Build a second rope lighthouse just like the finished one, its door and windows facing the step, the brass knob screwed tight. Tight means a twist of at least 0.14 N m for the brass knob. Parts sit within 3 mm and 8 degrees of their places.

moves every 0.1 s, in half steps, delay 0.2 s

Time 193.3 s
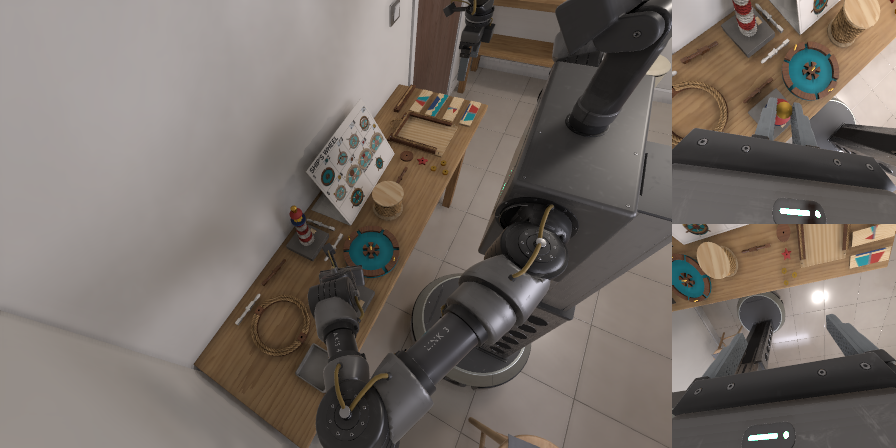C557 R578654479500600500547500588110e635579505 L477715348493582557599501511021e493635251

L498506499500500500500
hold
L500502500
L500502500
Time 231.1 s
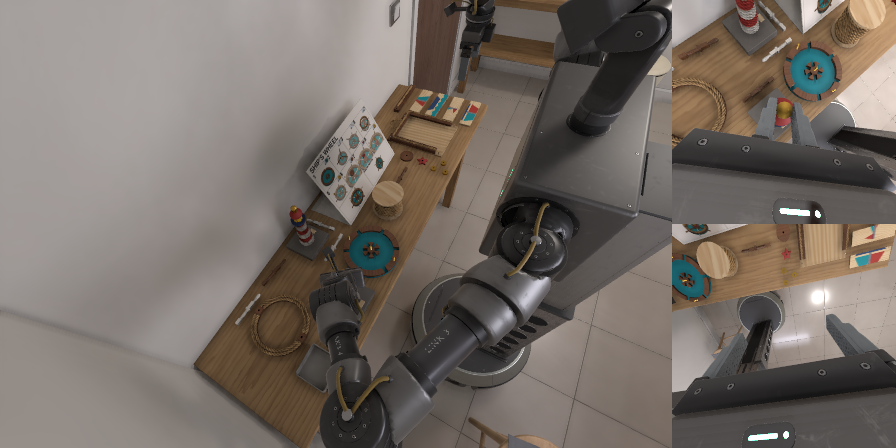C557 R578654479500600500547500588110e635579505 L477718348492582557599500514021e493638251

hold
L497504503
hold
L500506503
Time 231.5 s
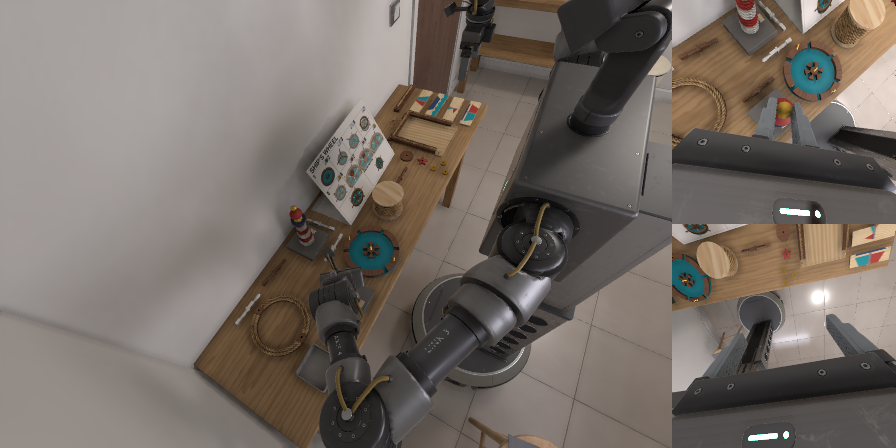C557 R578654479500600500547500588110e635579505 L477718348492582557599500514021e493638251

hold
L502504504
L503504503
L503504500
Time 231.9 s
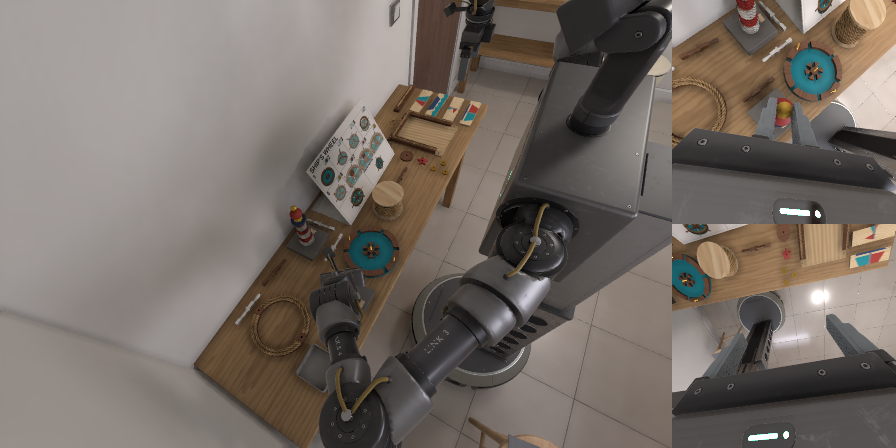C557 R578654479500600500547500588110e635579505 L477718348492582557599500514021e493638251

hold
hold
L504506498498500499500
L504506495
hold
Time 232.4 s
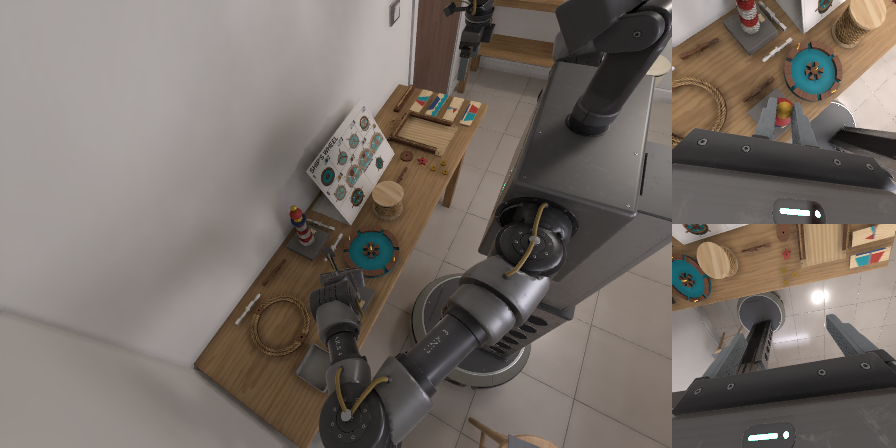C557 R578654479500600500547500588110e635579505 L477718348492582557599500514021e493638251

L501506496
L501506493
L499506492
L498506493
L495506493
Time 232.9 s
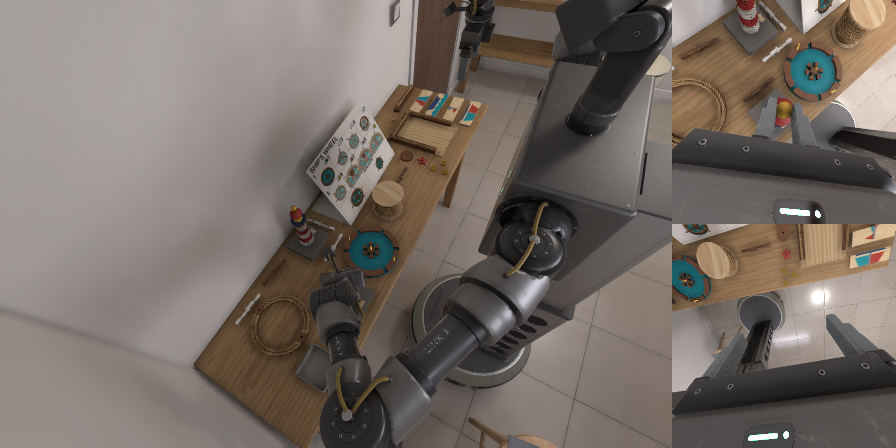C557 R578654479500600500547500588110e635579505 L477718348492582557599500514021e494639251

hold
hold
L494506498
L493506499
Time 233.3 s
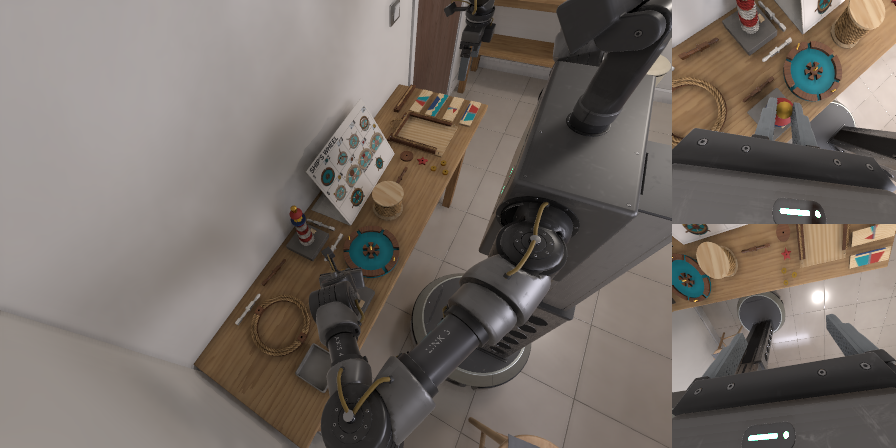C557 R578654479500600500547500588110e635579505 L477718347492582557599500514021e494639251

L493506502
hold
L493506502
hold
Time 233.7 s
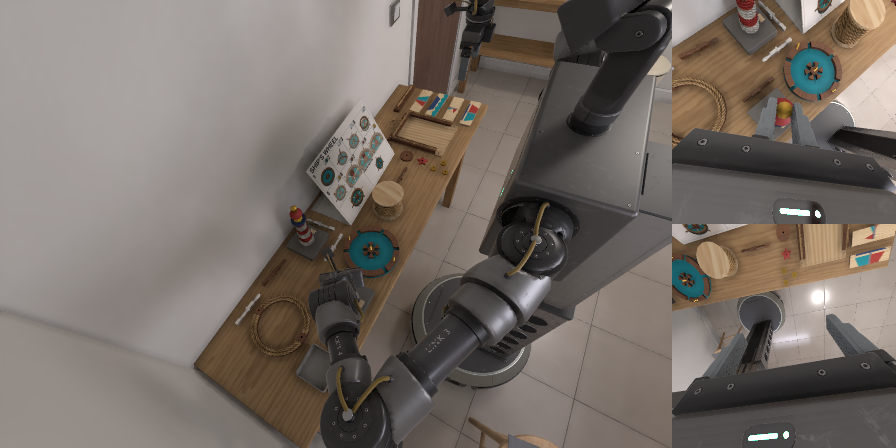C557 R578654479500600500547500588110e635579505 L477718348492582557599500514021e493639251

L496506502
L497506503
L499506504
L501504506
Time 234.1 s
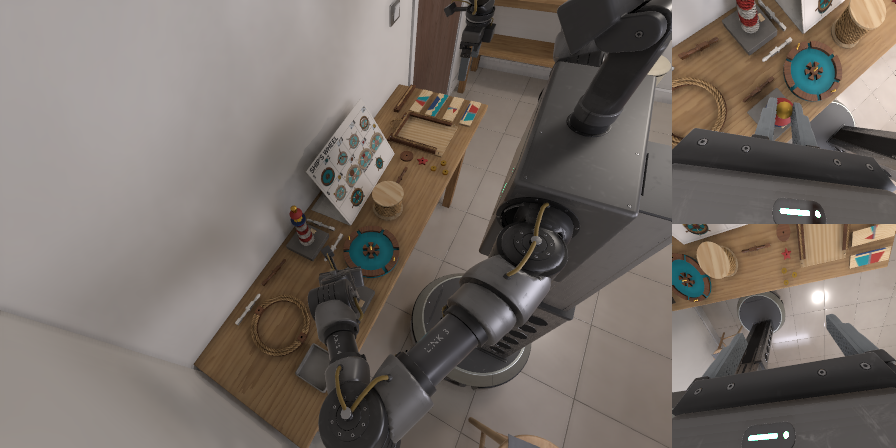C557 R578654479500600500547500588110e635579505 L477718348492582557599500514021e493638252

L502504507
L505504507
hold
L503504505
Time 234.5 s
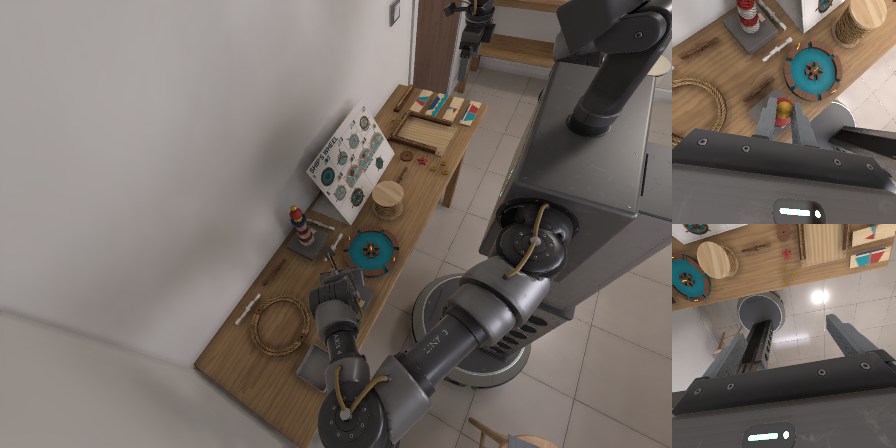C557 R578654479500600500547500588110e635579505 L477718348492582556599500514021e493638252

L505506504
L504504501
L504504498
L505504497
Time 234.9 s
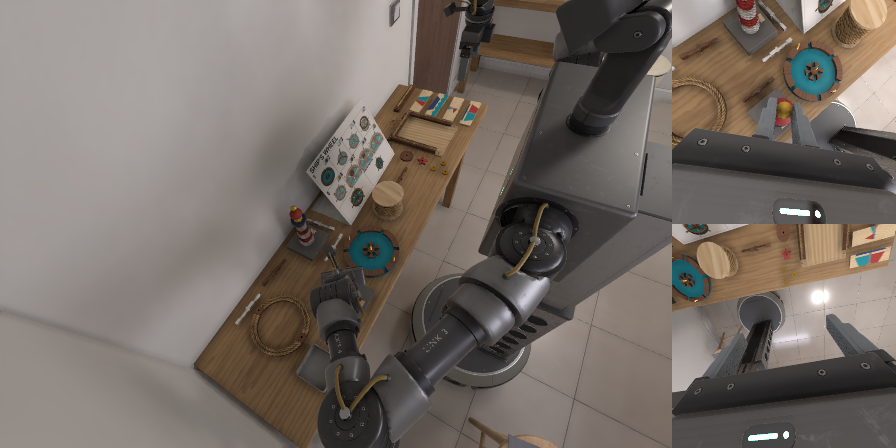C557 R578654479500600500547500588110e635579505 L477718348491582556599501515021e493639252

L508504496
L509504495
L506506499
L503506503498500499500
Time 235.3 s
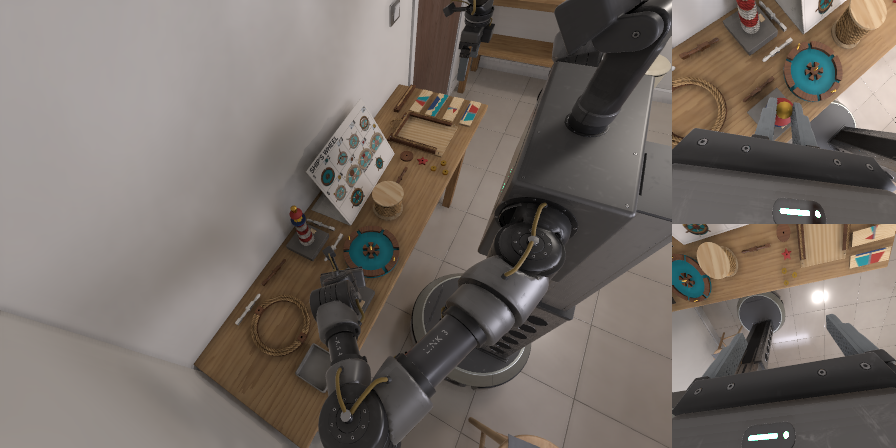C557 R578654479500600500547500588110e635579505 L477718348491582557599500515021e493639251

L503508503498498499500
L504506501
L503506500498498499500
L504506498498498499500
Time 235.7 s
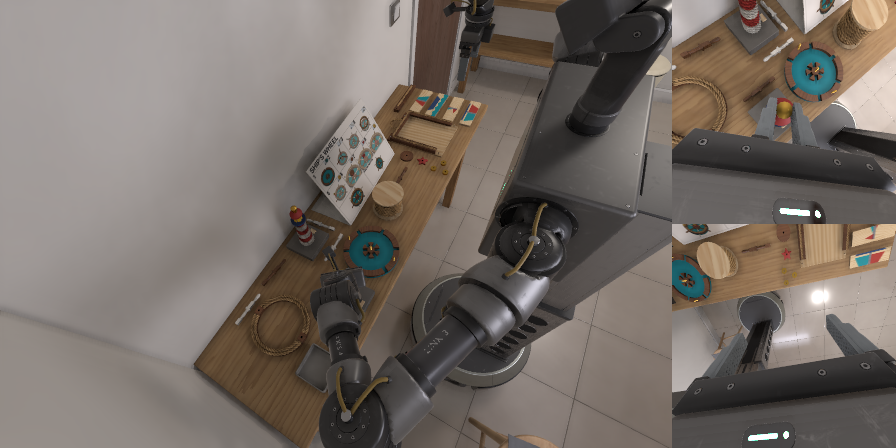C557 R578654479500600500547500588110e635579505 L477718348490582557599500516021e493639251

L504504495
L505506494
hold
L505506491
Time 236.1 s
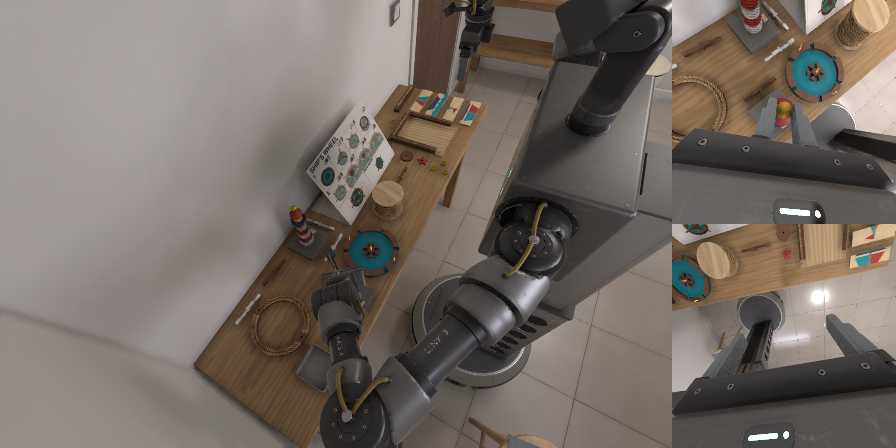C557 R578654479500600500547500588110e635579505 L477718348490582556598500517021e494639251

L502506488
L502506488
L500506487
L497506487
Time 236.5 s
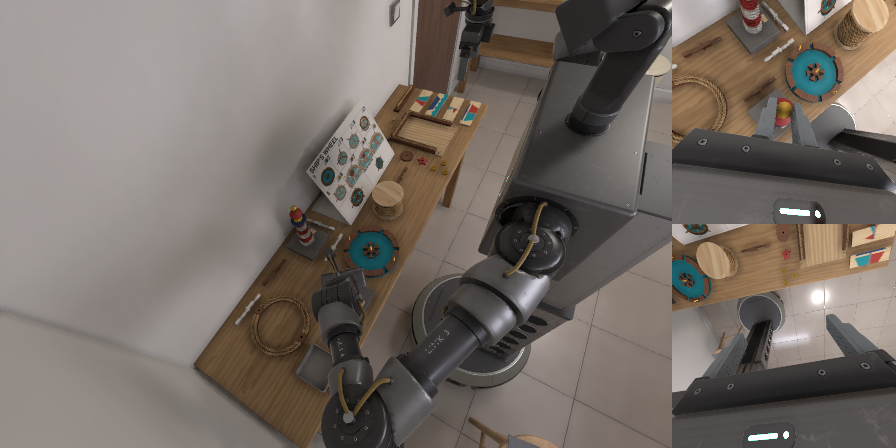C557 R578654479500600500547500588110e635579505 L477718347490582557599501517021e494639250

L496506489
L496508492
L495506493
L497506495
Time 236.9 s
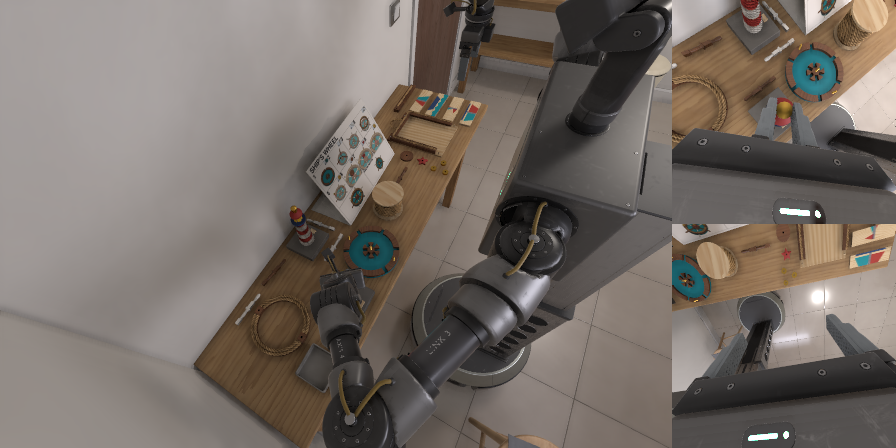C557 R578654479500600500547500588110e635579505 L477718347490582557599500517021e495639250

L495506496
L494506498
L491506498
L492506501
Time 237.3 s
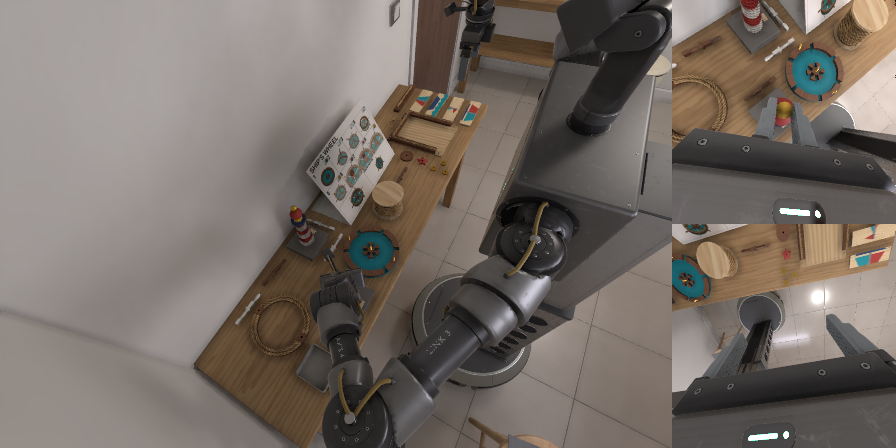C557 R578654479500600500547500588110e635579505 L477718347491582557599500517021e494639250

L490506502
L489506504
hold
L490506502
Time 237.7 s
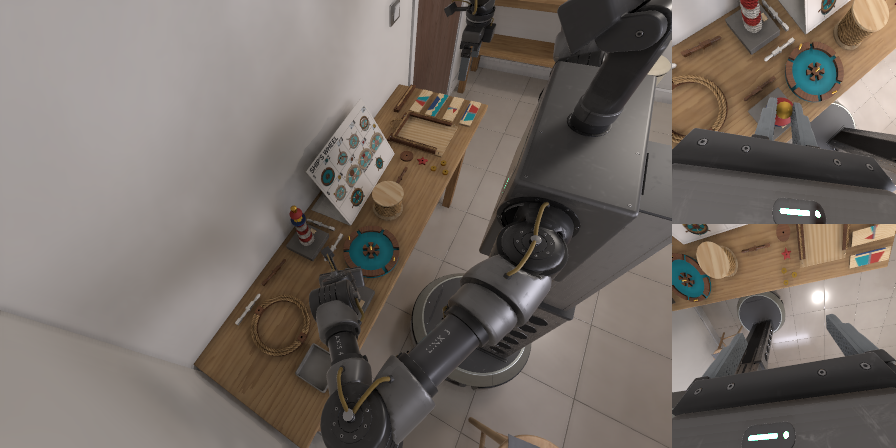C557 R578654479500600500547500588110e635579505 L476718347491582556599500517021e493639251

L493506499
L496506499
hold
L496504502
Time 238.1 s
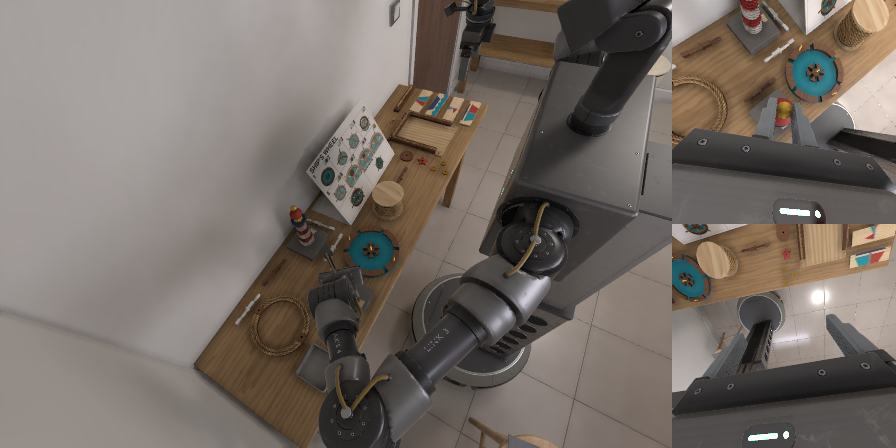C557 R578654479500600500547500588110e635579505 L476718348491582556599499517021e493639252

L497504503
L500504503
L502506504
L502504507
L504504508
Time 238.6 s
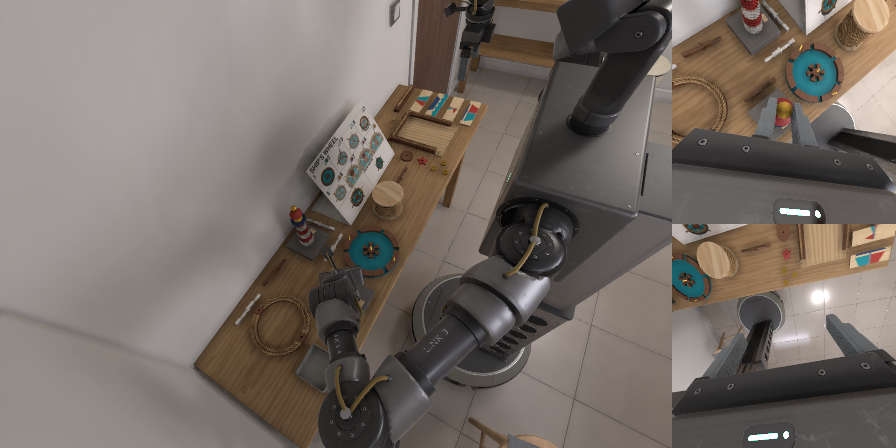C557 R578654479500600500547500588110e635579505 L476718348490582556599500517021e493639252

L504504508
L504504508
hold
L502504504501500498500
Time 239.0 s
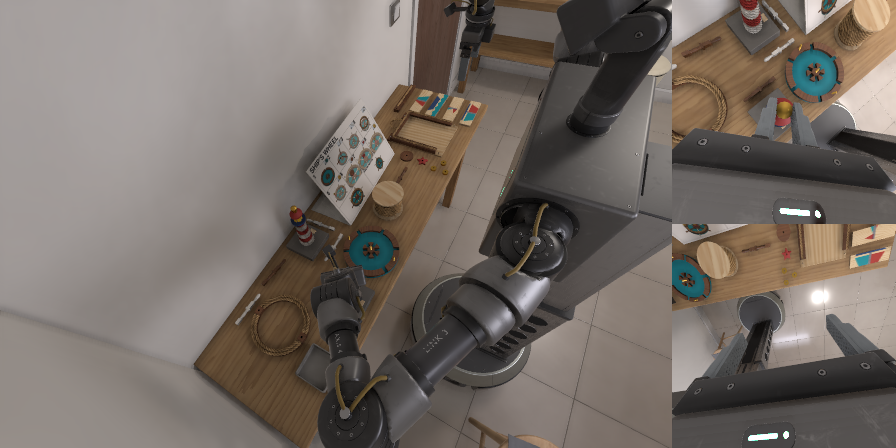C557 R578654479500600500547500588110e635579505 L477718348490582556599501517021e492639252

L502504501
L503504503
L503504503
L502504504
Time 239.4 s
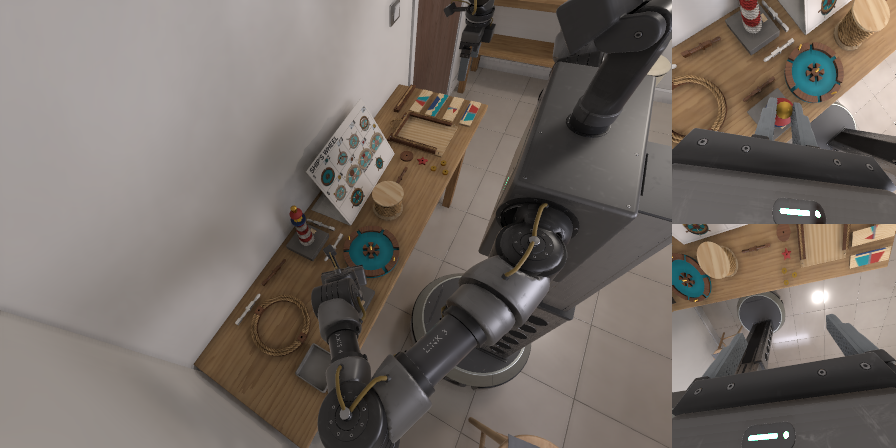C557 R578654479500600500547500588110e635579505 L477718348490582556598501517021e493639252

L502504501500498497500
hold
L502504501
L502506501500498500500
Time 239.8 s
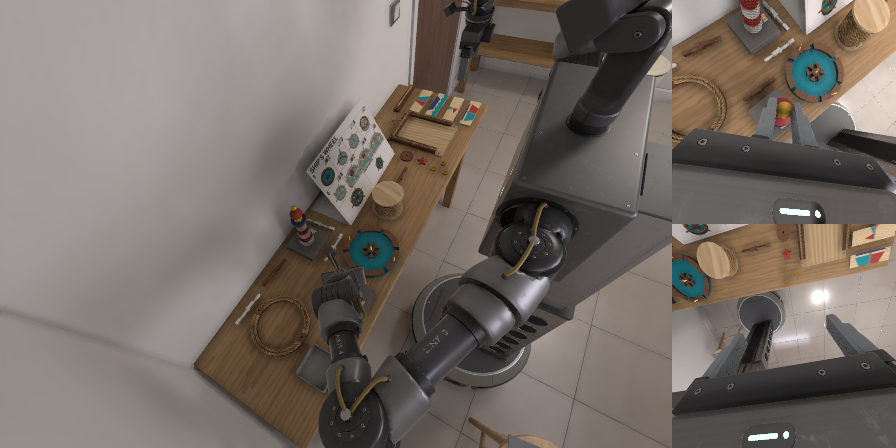C557 R578654479500600500547500588110e635579505 L477718348489582556598500518021e493639252

hold
L502504501498498499500
hold
L502504501498498499500
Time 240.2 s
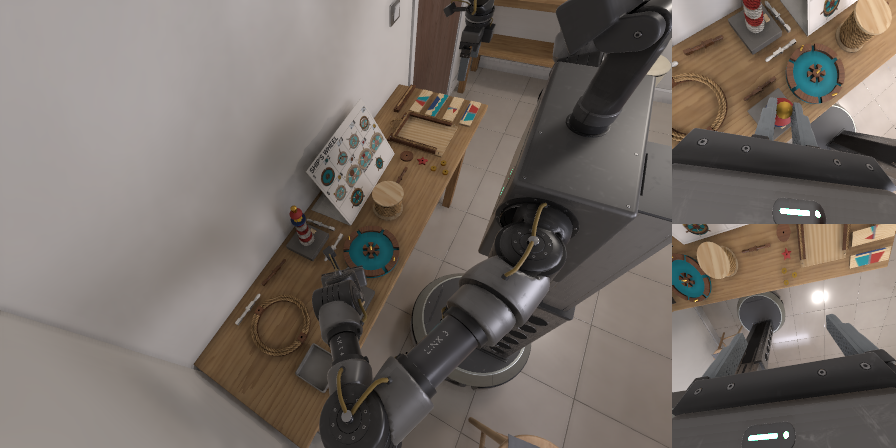C557 R578654479500600500547500588110e635579505 L477718348488582556598500520021e493639251

L503506503
L506504502
L507504501
L508506499
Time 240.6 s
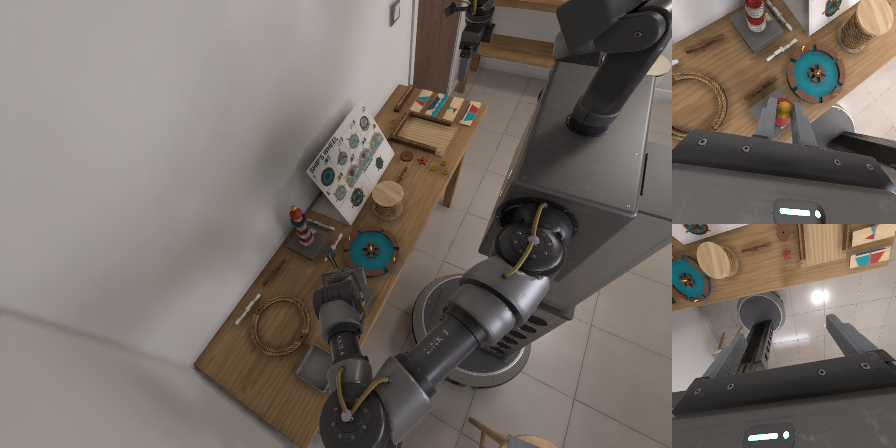C557 R578654479500600500547500588110e635579505 L477718348488582556598500521021e493639251

L510506498
L511504496
L511504496
L509506495
